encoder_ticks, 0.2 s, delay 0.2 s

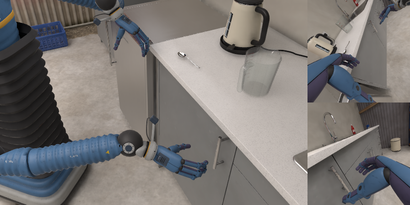R joints 42 23 -34 77 13 -34 99, 998 -166 791, 58 69 -44, 77 -63 2, 81, tips 15 -8 144, 23 88 143, 6 89 142, -10 89 137. L joints 50 49 -45 132 41 -98 59, 598 209 921, 0 0 -100, -100 0 0, 116, tips 15 27 139, 23 -111 142, 6 -111 142, -11 -111 137. Torso joints 336. Camera 1102 -848 1595, -27 72 -64, 94 34 -1
2524,2311,1666,2929,2191,1664,3172,81,15,-8,144,23,88,143,6,89,142,-10,89,137,2620,2602,1536,3550,2511,933,2720,116,15,27,139,23,-111,142,6,-111,142,-11,-111,137,336

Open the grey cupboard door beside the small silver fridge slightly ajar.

2542,2188,1722,2790,2064,1741,3227,62,15,4,144,23,79,143,6,80,142,-10,81,137,2620,2602,1536,3551,2511,932,2720,116,15,27,139,23,-111,142,6,-111,142,-11,-111,137,336
